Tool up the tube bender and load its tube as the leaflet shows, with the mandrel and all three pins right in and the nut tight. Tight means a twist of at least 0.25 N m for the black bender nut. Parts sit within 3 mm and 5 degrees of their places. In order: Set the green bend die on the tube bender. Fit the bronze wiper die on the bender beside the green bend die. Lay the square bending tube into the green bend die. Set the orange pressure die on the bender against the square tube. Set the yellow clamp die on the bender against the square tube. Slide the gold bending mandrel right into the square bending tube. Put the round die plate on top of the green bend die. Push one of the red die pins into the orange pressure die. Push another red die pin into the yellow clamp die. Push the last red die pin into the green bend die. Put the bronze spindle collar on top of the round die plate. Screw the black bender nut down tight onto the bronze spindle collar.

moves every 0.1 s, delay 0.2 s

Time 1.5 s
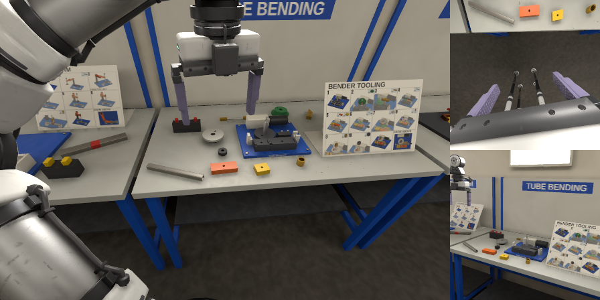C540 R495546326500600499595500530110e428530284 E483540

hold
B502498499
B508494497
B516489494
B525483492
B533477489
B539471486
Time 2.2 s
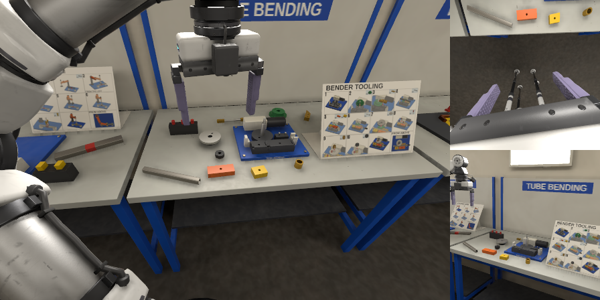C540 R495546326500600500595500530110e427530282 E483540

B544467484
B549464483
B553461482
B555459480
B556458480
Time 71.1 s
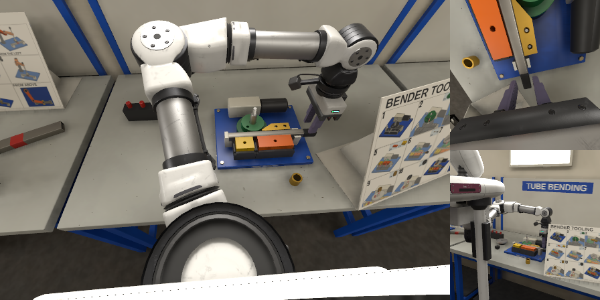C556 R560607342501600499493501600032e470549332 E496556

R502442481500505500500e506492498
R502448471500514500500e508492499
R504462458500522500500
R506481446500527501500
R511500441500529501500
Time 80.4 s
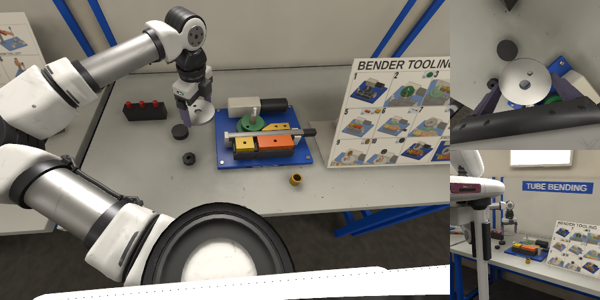C556 R479605352500600500540500592100e416555286 E496556

R533487499501455499500e515487517
R532487499500455500500e516490519
R533487500500456499500e516497522
R533487499500456500500e517494520
R533488499500455499500e517498521
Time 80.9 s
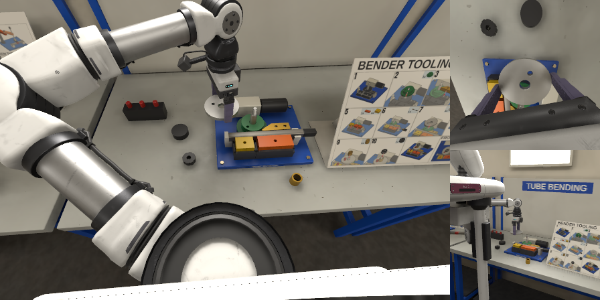C556 R496599352499600499459500591100e425545296 E496556

R532488499501455500500e519494519
R530489499501455500500e518497519
R528492499500457499500e517496516
R522501500500469499500e513497512
R514509500500483500500e508505511
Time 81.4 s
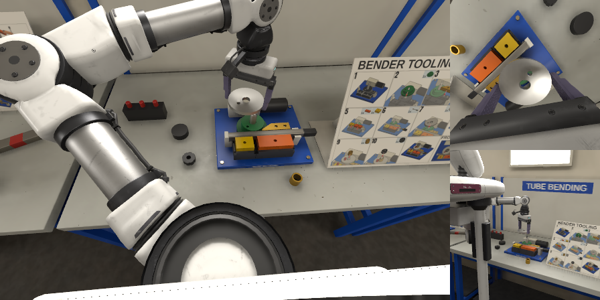C556 R513594351500600500406500533100e434543307 E496556

R507507499500493500500e503509508
Re501505503
R500498500
R500498500
R500499500
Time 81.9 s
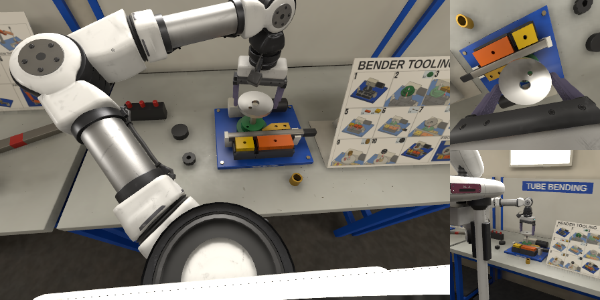C556 R518597351500600499400500510100e438545312 E496556

R501505500
R501511500500501500500
R501516500
R500518500
R500517500
R500514500
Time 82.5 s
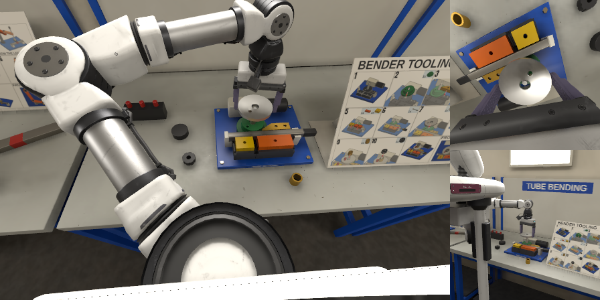C556 R519601351500600499401500511100e438547312 E496556

R500515500
R500518500501500500500
R500515500
R500510500
hold
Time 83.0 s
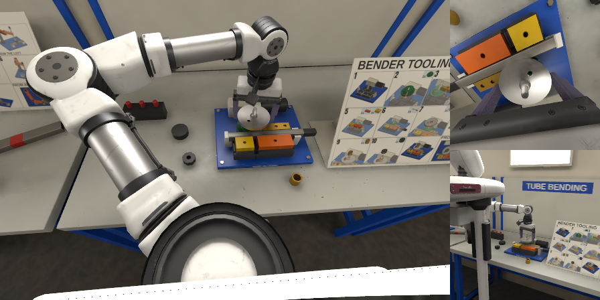C556 R519611351500600499401500511100e437551314 E496556

R500500500
hold
hold
R500501500500500500510
hold
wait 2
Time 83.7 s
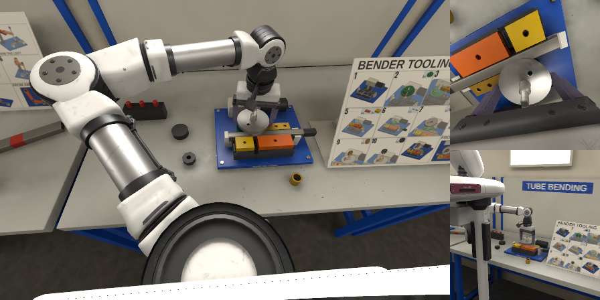C556 R519614351501600500401501511100e437552314 E496556

hold
hold
R499493500
R499480500
R491467503
R478459506
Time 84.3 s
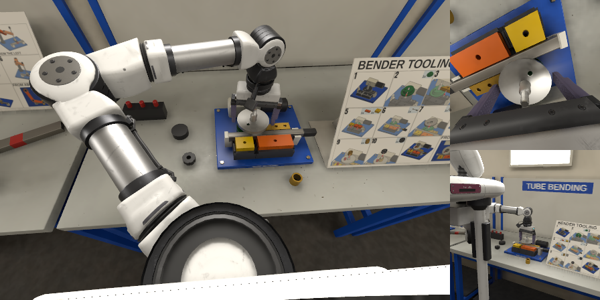C556 R519613351501600500401501511110e437552314 E496556

R463462510500500500460
R450473513500500501460
R442486515500500501460
R440495516
R439500516
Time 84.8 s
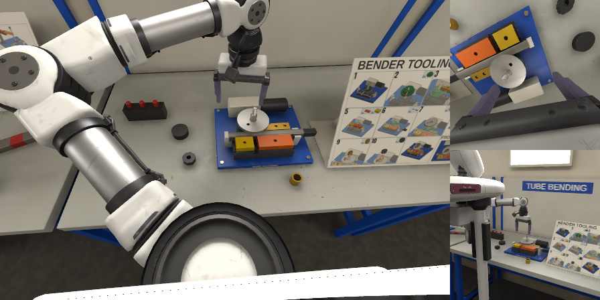C556 R505596355501600500401501511110e431546304 E496556

R439502516500500500460
R439502516500500501460e485512482
R439502516500500501462
R439502516
R439503516
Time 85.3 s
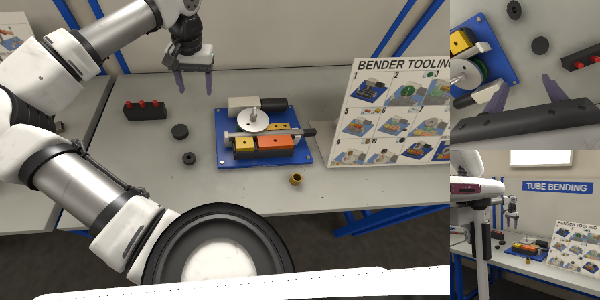C556 R472595364501600500401501511066e420551292 E496556

R444509515
R452517513
R465524509
R480527505
R492521502
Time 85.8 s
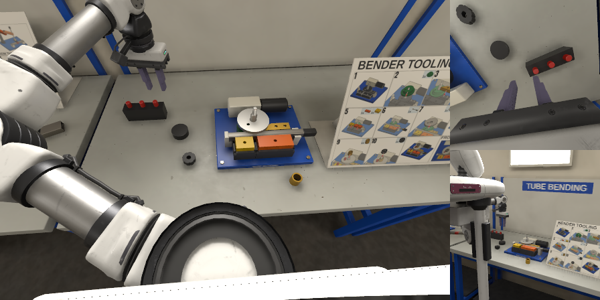C556 R443599372501600500401501511034e416556287 E496556

R498510501
hold
hold
hold
R501504501500490500500
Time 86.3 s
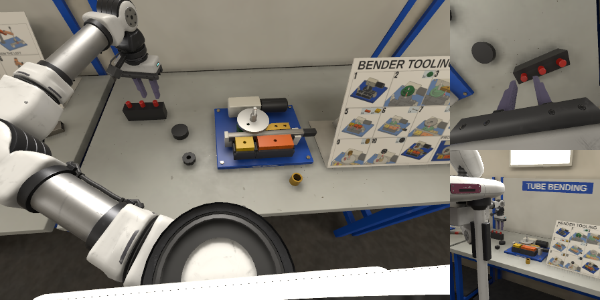C556 R437607373500600500401500511034e415560286 E496556

R502508502500482500500
R502513502500486500500
R501517501
R501518500
R500517500500500500466
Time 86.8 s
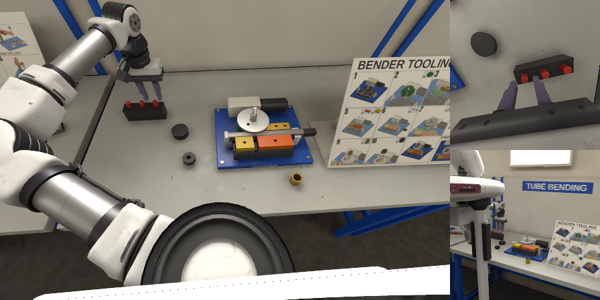C556 R438611374500600500400500494034e415561287 E496556

R500511500
hold
R500500500
hold
hold
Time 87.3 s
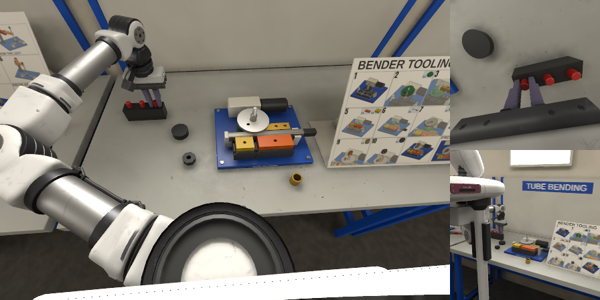C556 R438617374500600500400500494016e414564287 E496556

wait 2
R500489500
R500479500
R500474500
R502474500
R506474498499502500500
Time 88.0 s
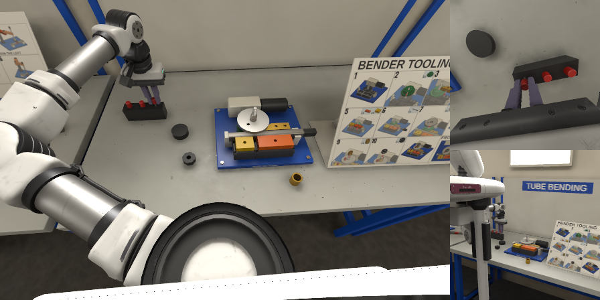C556 R438613374500600500400500494015e415562287 E496556

R514475494500505500500
R531482487500512500500
R548489480500520500500
R558495476499525500500e501501503
R561496474499526499500
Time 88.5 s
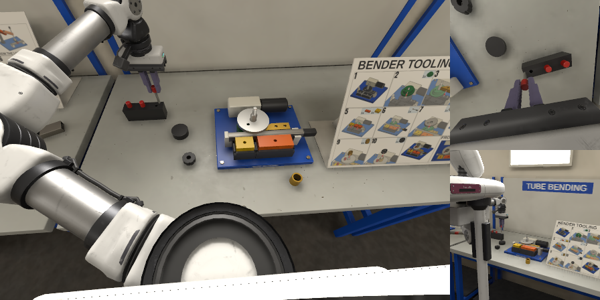C556 R444600371500600500400500502015e416555287 E496556

R562497474499526499500
R562497474500526500500
R563496474500526499500
R563496474499525499500
R562497474499525499500
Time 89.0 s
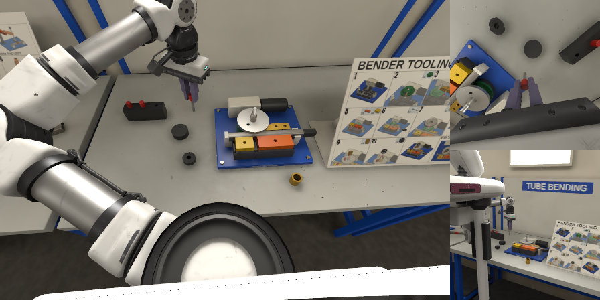C556 R476598358500600500412499547015e418555291 E496556

R562497474499526500500
R563496474500526500500
R563496474500525499500
R561497474499525499500
R557499476499524499500
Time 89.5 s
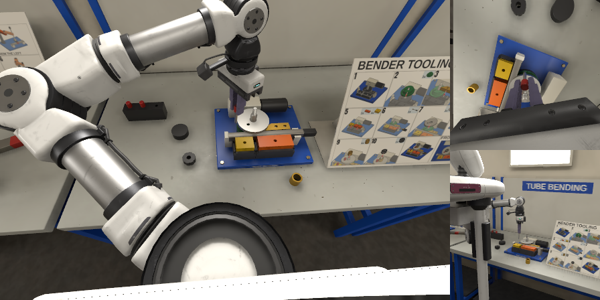C556 R509596344499600500443500582015e429552305 E496556

R542507482500517500500
R525514489500510500500e518508517
R511512495
hold
hold
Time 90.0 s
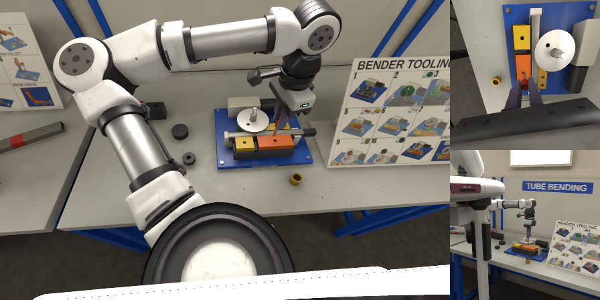C556 R533598333499600500475500597015e445551320 E496556

hold
R500504501500500499500
R501508501500501499500
R500508500
R500507500
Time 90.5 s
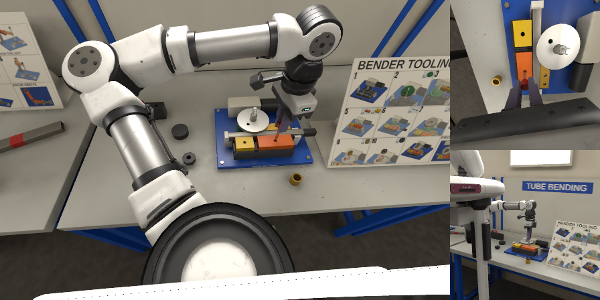C556 R534600333500600499475501597015e445552321 E496556

R500509500
R500513500
R500516500
R500517500
R500517500
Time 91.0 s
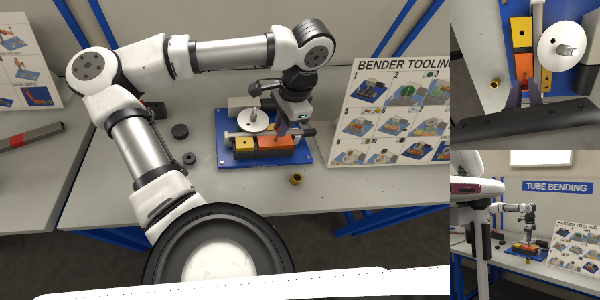C556 R534605333501600499476501597015e445555321 E496556

R500515500
R500512500
R500509500
hold
hold
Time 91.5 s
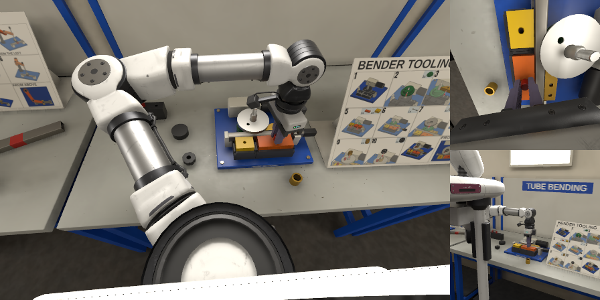C556 R534613333501600499476501597015e444558322 E496556

R500503501500500500513
hold
hold
hold
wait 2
R500500499
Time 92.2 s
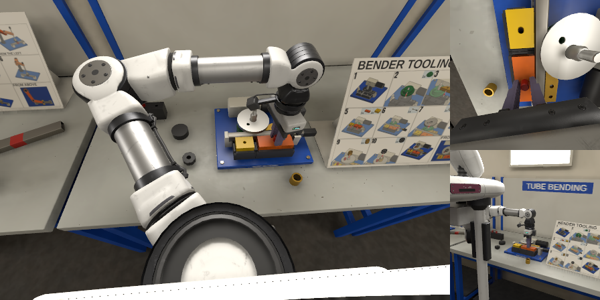C556 R534614333501600500476501597027e444559322 E496556

R500489499
R497475501
R484466506
R468467512500500500506
R454479517
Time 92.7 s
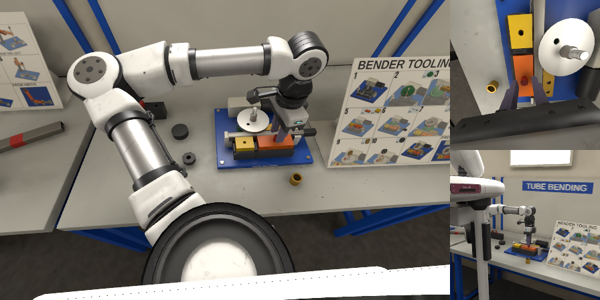C556 R533607333501600500476501597028e444556321 E496556

R446492520
R443500521e466502464
R442502521e470496462
R442502521
R441502521500499501500
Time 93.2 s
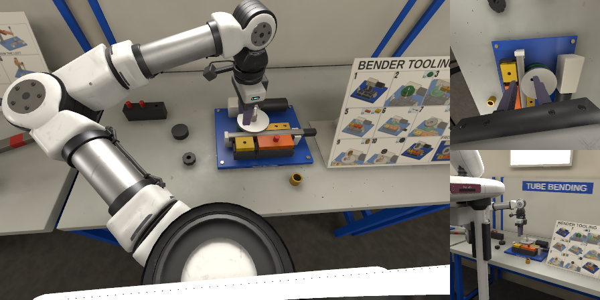C556 R507600343502600499476501597034e428556306 E496556

R442502522e483496470
R443501522e487491472
R443501521e489497477
R442502521
R442502521
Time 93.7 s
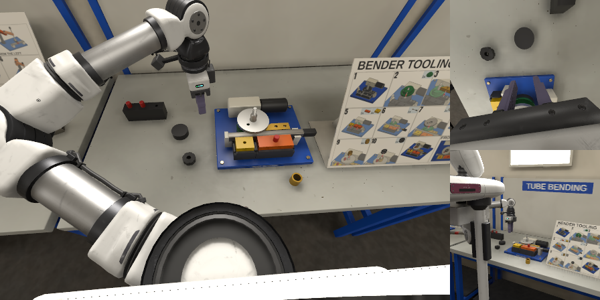C556 R477601354501600500476501597034e417555289 E496556

R442502521
R443502521
R443502521
R445503520
R450505518
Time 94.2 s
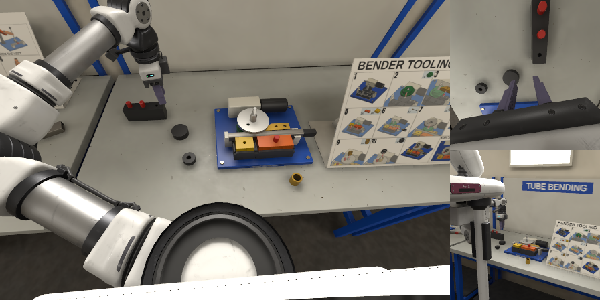C556 R446602366502600500476501597034e414558283 E496556

R464511514
R480516509
R493512504
hold
R500500501501500501500
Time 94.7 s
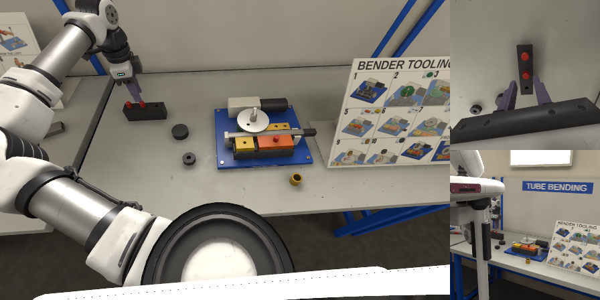C556 R426607373501600500475501597034e414562284 E496556

hold
hold
R501509500
R502519501
R501524501499500501500
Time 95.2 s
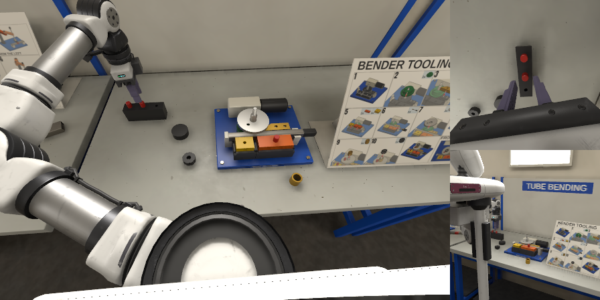C556 R426608373500600501475500597034e414562284 E496556

R500521500
R500513500500500500500
hold
hold
R500500500500500500466
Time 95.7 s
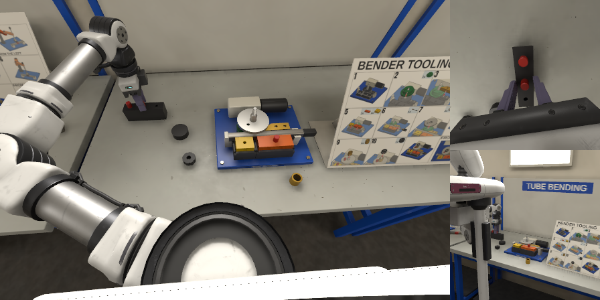C556 R427617373500600500476500597034e413566284 E496556

hold
hold
hold
hold
hold
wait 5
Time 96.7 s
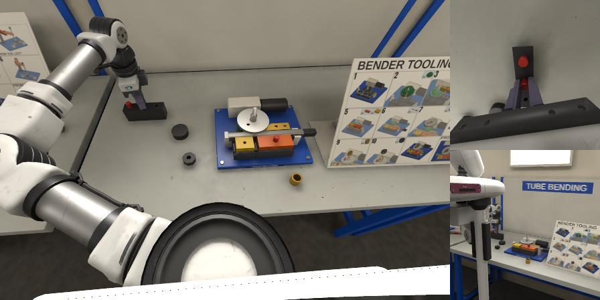C556 R427617373500600500476500597015e413567284 E496556

hold
R500490500
R500480500
R501475500
R501475500
R502475499
R507476497
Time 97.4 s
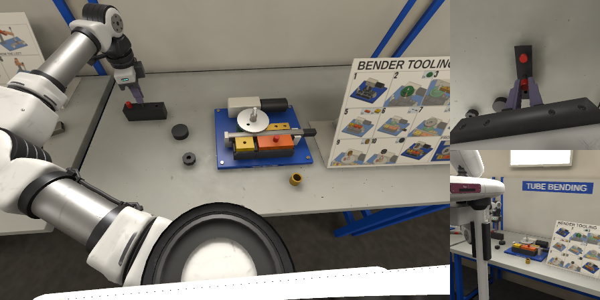C556 R427609373500600500476500597015e414563285 E496556

R523481489
R539487481
R551492475
R555495473
R556496473
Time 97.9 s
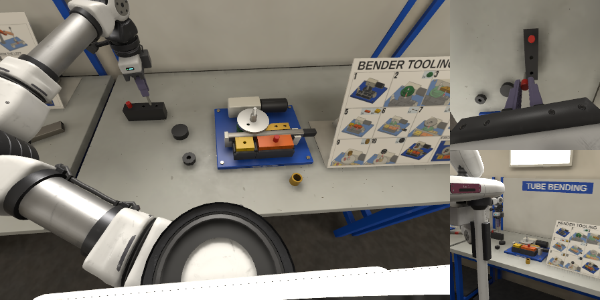C556 R439599367499600500476500597015e414557283 E496556

R556496473
R557497472
R557497472
R557496473499501499500
R557495473
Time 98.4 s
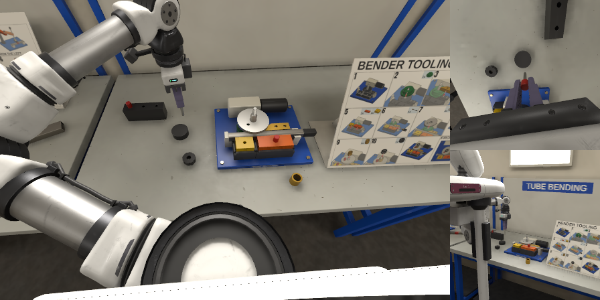C556 R468597353499600500475500597015e414553281 E496556

R558496472
R557496472500500499500
R556497473
R552500475
R538508482
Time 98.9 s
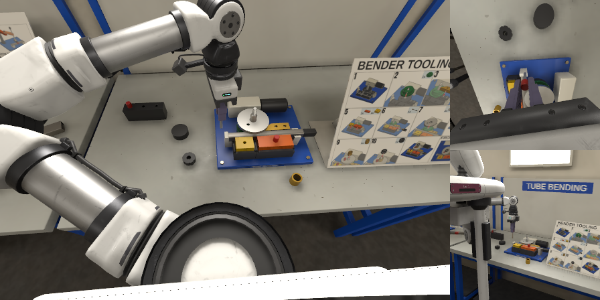C556 R497595338499600499476500597015e421546290 E496556

R522514490
R510511496
hold
hold
hold
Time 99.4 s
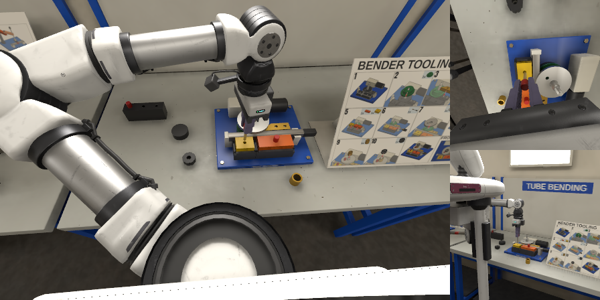C556 R511599331500600499476501597015e428543299 E496556

R500504500
R501508500500500499500
R501509500
R500508500
R500509500
R500512500
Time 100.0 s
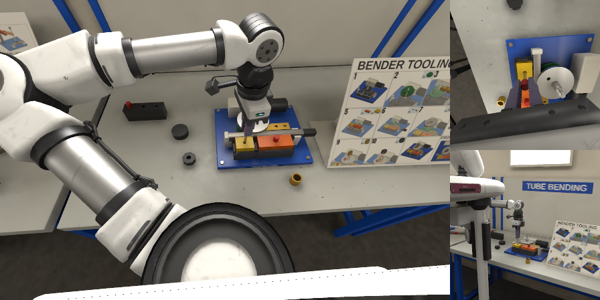C556 R512602331501600499476501597015e427544299 E496556

R500516500
R500518500
R500517500
R500514500
R500511500
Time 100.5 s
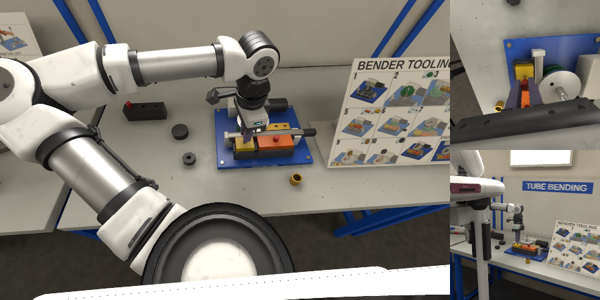C556 R512609331501600499476501597015e427547300 E496556

R500509500
R500505500
hold
R500503500
hold
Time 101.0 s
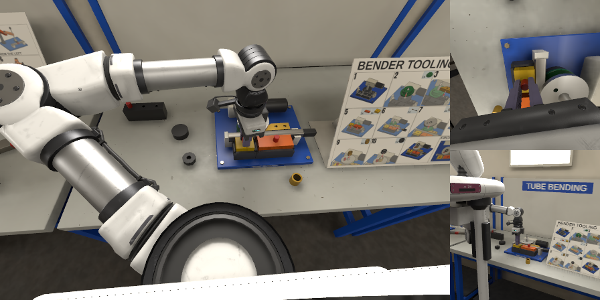C556 R512614331501600499476501597015e426549301 E496556

R500503500500500500513
hold
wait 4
R500500501
R499489501
R495477502
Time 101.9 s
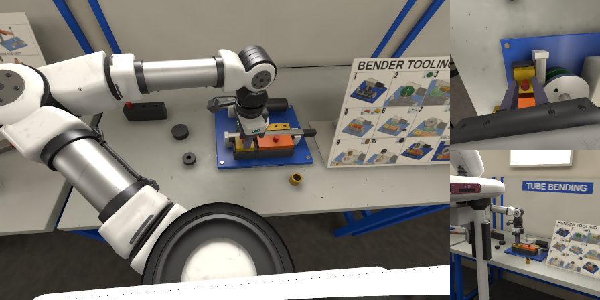C556 R512614331501600499476501597028e426549301 E496556

R478477509
R460484517500500500506e481507474
R448492522e478513470
R444496523e481512471
R443498523500500501500e484511474
